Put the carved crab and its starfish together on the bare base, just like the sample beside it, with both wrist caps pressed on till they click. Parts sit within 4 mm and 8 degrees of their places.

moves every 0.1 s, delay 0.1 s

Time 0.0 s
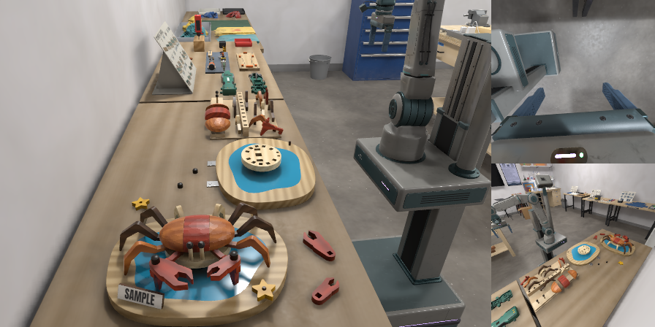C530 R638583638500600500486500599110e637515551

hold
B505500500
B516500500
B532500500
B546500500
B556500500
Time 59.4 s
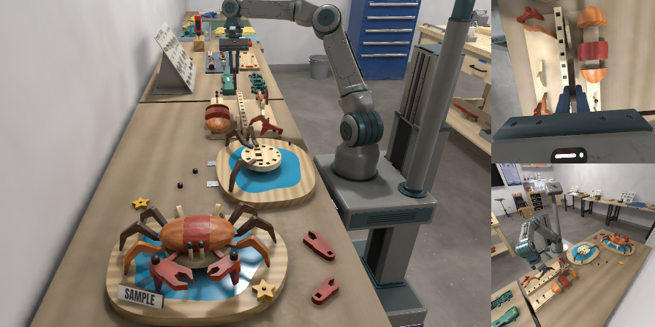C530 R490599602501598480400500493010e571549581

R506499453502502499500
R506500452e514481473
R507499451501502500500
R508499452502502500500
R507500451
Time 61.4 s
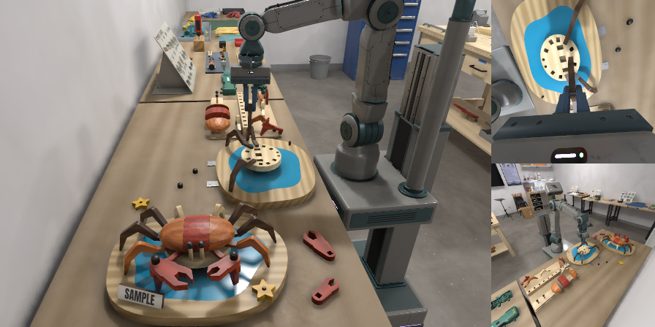C530 R505598501500600494400500505010e591529516

R506500452501502500500e502504476
R507499452501502500500
R507499452502502500500
R507500453502501500500
R506505456502501500500
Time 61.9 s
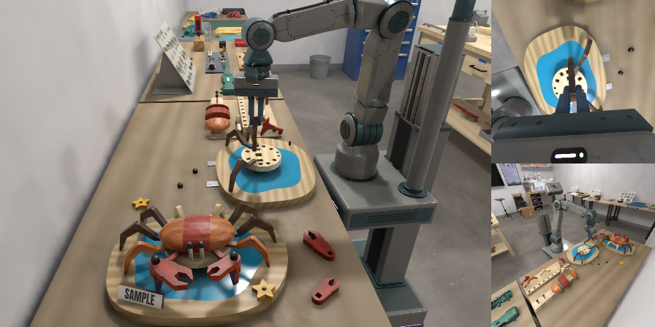C530 R508598477500600498400500509010e593531502

R506512460501501499500
R504519474
R502525488500501500500
R501528497
R500528499
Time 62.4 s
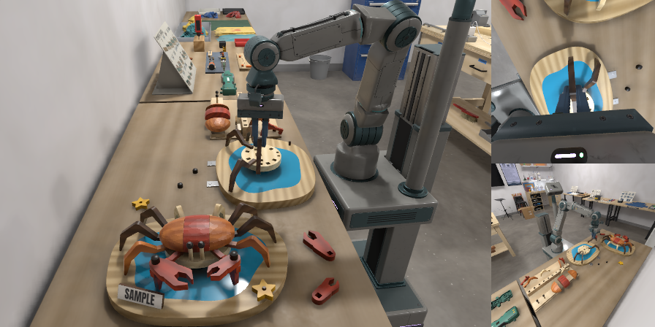C530 R510606462501600500401501510010e593536489

R500526500
R500524501
R500519501
R499513500
R500507500
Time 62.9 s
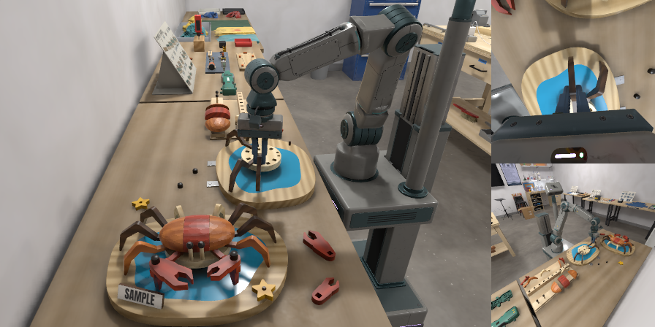C530 R510619462501600500401501510010e592538485

hold
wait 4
R500500500
R500502499
R500503499
R500503500
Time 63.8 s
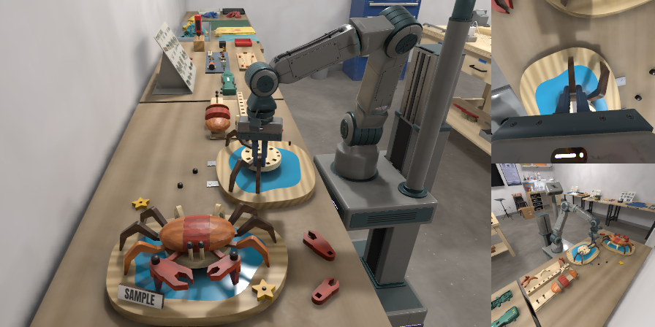C530 R510621462500600500401500510010e592539484

R500503501
R500503500
R500503500
R500503500
R500503500
